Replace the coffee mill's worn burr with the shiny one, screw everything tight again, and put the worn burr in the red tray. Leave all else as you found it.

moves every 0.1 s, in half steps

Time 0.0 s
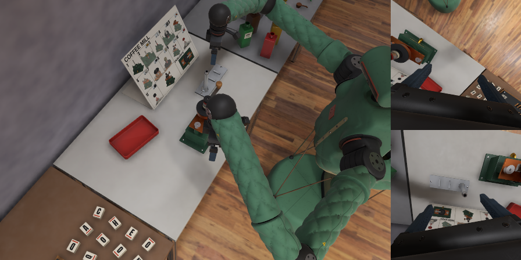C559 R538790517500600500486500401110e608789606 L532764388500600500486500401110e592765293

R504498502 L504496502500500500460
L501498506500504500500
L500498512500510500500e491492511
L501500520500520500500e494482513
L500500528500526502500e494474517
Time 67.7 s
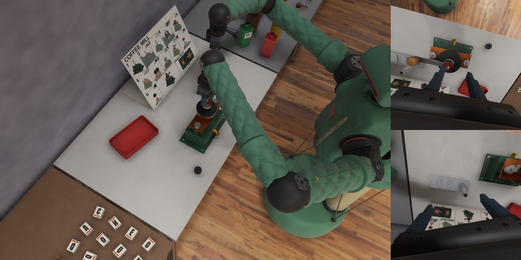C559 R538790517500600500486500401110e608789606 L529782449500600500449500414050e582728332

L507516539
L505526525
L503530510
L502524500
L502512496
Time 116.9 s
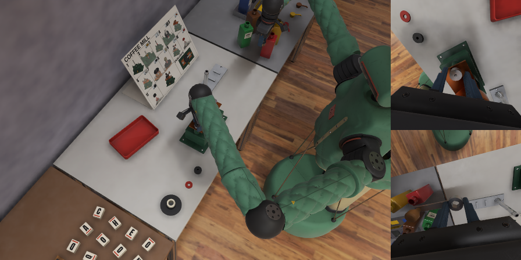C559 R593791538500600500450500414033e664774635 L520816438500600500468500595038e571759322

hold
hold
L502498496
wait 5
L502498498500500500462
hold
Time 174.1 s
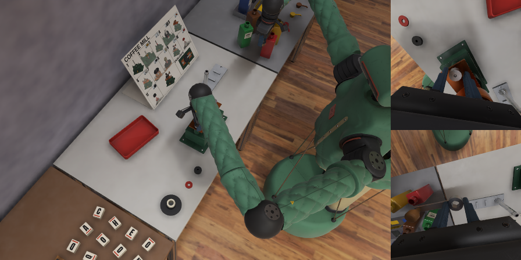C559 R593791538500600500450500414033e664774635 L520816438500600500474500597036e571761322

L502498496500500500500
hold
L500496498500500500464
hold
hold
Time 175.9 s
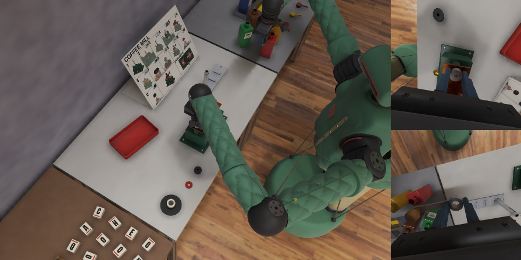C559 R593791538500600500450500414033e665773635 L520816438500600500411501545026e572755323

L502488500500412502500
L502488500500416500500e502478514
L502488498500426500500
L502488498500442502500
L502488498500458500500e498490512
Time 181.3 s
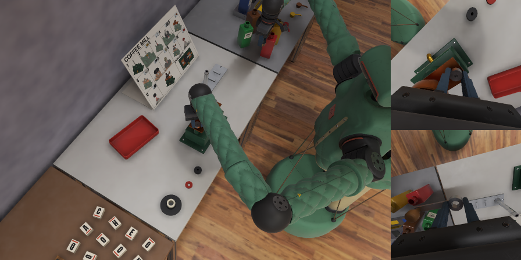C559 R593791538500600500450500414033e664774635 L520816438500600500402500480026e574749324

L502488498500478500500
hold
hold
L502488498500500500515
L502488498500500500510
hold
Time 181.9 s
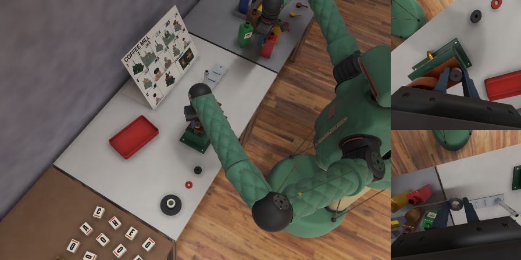C559 R593791538500600500450500414033e664774635 L520815438500600500403500474040e575748324

hold
L502498498500500500500
hold
hold
hold
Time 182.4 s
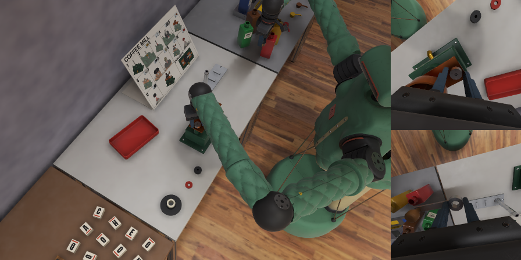C559 R593792538500600500450500414033e664774635 L520815438500600500403500474036e575748324

hold
L502502496
L502506496500502500500
L502506498500516500500
L502500498500534500500
L502496498500552500500e489518505
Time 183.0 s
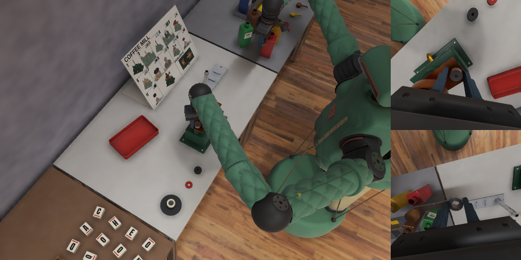C559 R593791538500600500450500414033e664774635 L520816438500600500402500483036e574750324

L502496496502566500500
L500498498502580500500e488524502
L500498498500586500500
L502496500500588502500e485524506
L502498498500590500500
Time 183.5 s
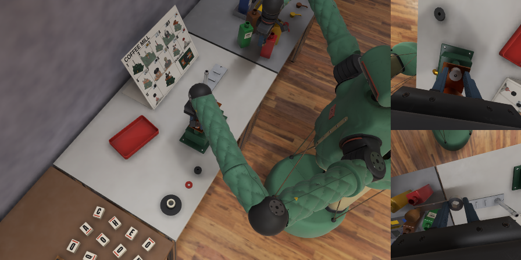C559 R593791538500600500450500414033e664774635 L520816438500600500417500556036e572755323

L502498496500586500500e487524504
L502500496500580500500
L502496498500566500500
L502496498500550500500e491516507
L502498498500530500500
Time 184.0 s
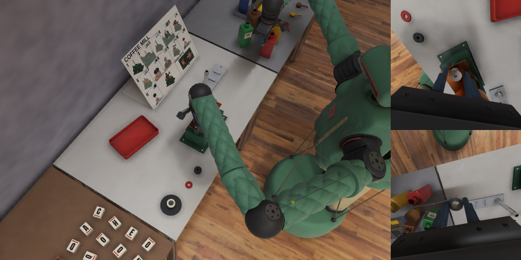C559 R593791538500600500450500414033e664774635 L520816438500600499466501594036e571760322

hold
hold
hold
L500498498500500500464
hold
hold
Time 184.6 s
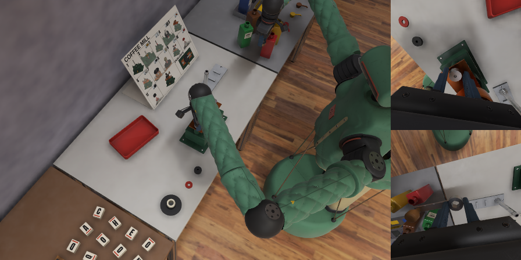C559 R593791538500600500450500414033e664774635 L520816438500600499474501597027e571760322

hold
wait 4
L502496500
L502490500
L502488500502494502500
L502486500502476502500
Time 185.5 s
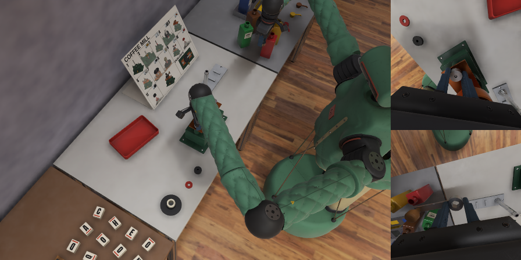C559 R593791538500600500450500414033e664774635 L520816438500600499473501596026e571760322

L502486500502456500500e497490510
L502486500502440500500
L502486500502426502500e500482512
L502486500500416502500
L502486500500410502500e500478512
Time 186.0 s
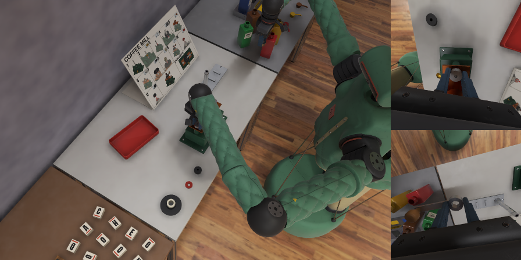C559 R593791538500600500450500414033e664774635 L520816438500600499420501560026e572756323

L502486500502410502500
L502486500502410500500e502476514
L502488500500416500500
L502488500500428502500
L502488500502440500500e500486512
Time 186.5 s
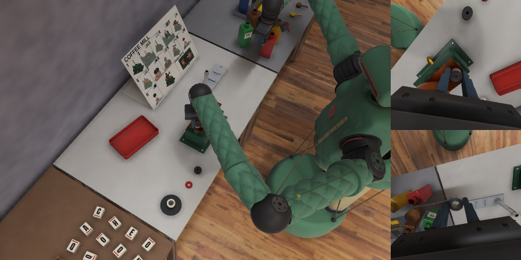C559 R593791538500600500450500414033e664774635 L520816438500600499400500494026e574750324

L502488500502458500500
L502488500500478502500
hold
L502488500502500500500
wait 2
L502488500502500500514
L502488500502500500510
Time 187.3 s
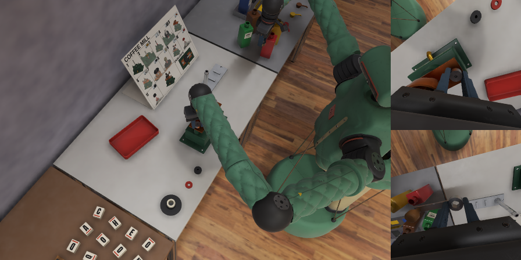C559 R593791538500600500450500414033e664774635 L520816438501600500403500474026e575748324

hold
hold
hold
hold
hold
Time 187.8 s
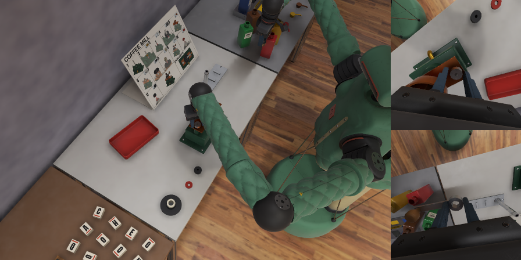C559 R593791538500600500450500414033e664774635 L520815438500600500403500474036e575748324

L502504498
L502506498500508500500
L502502496500524500500
L502498496500542502500e489516505
L502498496500560502500
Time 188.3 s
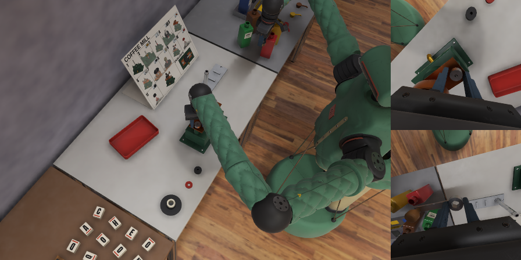C559 R593791538500600500450500414033e664774635 L520816438500600500401500486036e574750324

L502498498500574500500e485522504
L500498498500582500500
L500496498500588500500e485526506
L502500498500590500500
L502498498500588500500e487524506
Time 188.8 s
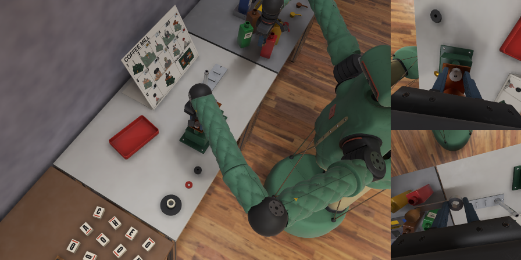C559 R593792538500600500450500414033e664774635 L520816438500600500417500556036e572756322

L502496498500582500500
L502496498500572500500
L502498498500558500500e491518507
L502498498500542500500
L502496498500520500500
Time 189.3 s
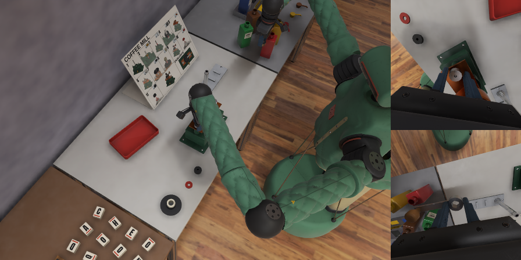C559 R593792538500600500450500414033e664774635 L520816438500600499469501595036e571760322

hold
hold
L502498496500500500464
hold
hold
hold
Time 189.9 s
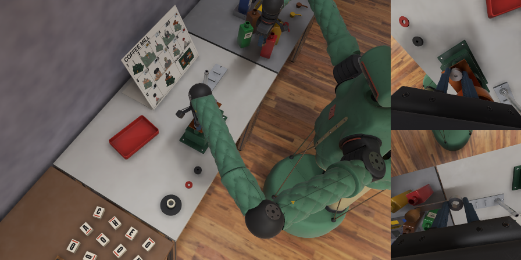C559 R593791538500600500450500414033e664774635 L520816438500600499475501597026e571760322

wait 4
L502494500
L502490500
L502488500502492500500
L502486500502476502500
L502486500500458502500e497488510
L502486500502438500500
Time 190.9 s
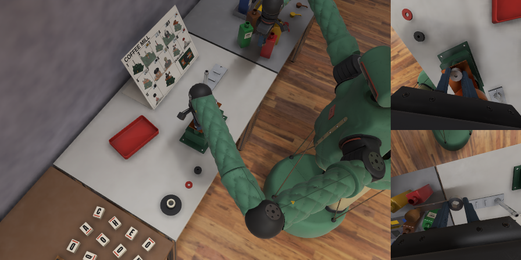C559 R593791538500600500450500414033e664774635 L520816438500600499459501591026e571759322

L502486500502426500500e501482510
L502488500500418500500
L502488500500414502500e500480512
L502488500500408502500
L502488498500410500500e502478514
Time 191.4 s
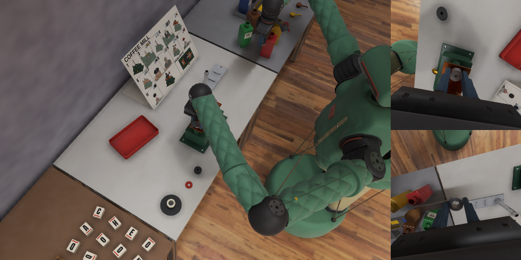C559 R593791538500600500450500414033e664774635 L520816438500600499407500537026e573753323

L502488498502418500500
L502488498500428500500e500480514
L502488498500442500500
L502488500502456502500
L502488500500478500500
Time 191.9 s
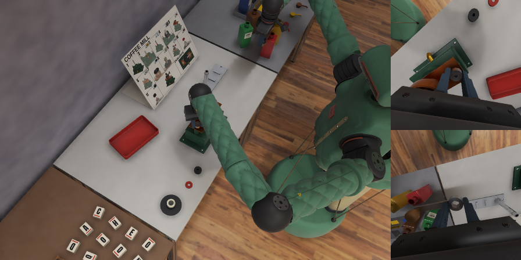C559 R593791538500600500450500414033e664774635 L520816438500600500403500477026e574749324

hold
hold
L502488498502500500514
L502488498502500500510
hold
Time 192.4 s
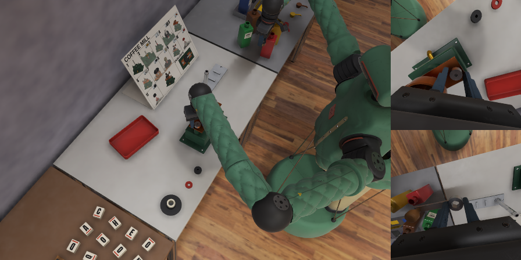C559 R593791538500600500450500414033e665774635 L520815438500600500403500474036e575748324

hold
hold
hold
hold
L502504498
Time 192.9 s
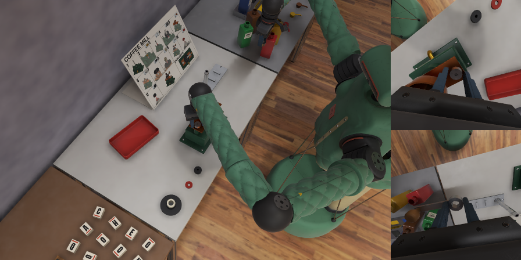C559 R593791538500600500450500414033e664774635 L520815438501600500403501474036e575748324

L502506498500508502500
L502502496500524502500e491510509
L502498496500544500500
L502498498500562500500e487520506
L500500498500572500500
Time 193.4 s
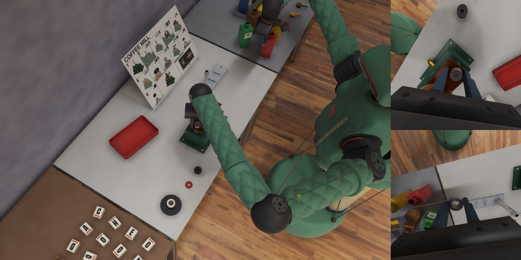C559 R593791538500600500450500414033e664774635 L520816438500600500400500505036e574751324

L500498498500580500500e485526504
L502498496500586500500
L502496498500590500500e487526504
L502498498500588500500
L502496498500582500500e487524506
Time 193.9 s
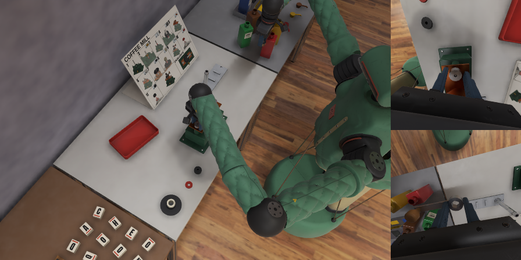C559 R593791538500600500450500414033e664774635 L520816438500600500439500579036e572757323

L502498498500574500500
L502496498500558500500
L502498498500542500500e491512507
hold
hold
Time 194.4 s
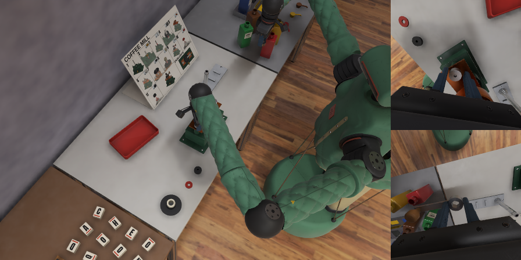C559 R593791538500600500450500414033e664774635 L520816438500600499474501597036e571759322

L502498496500500500500
hold
hold
L502498498502500500464
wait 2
L500496500
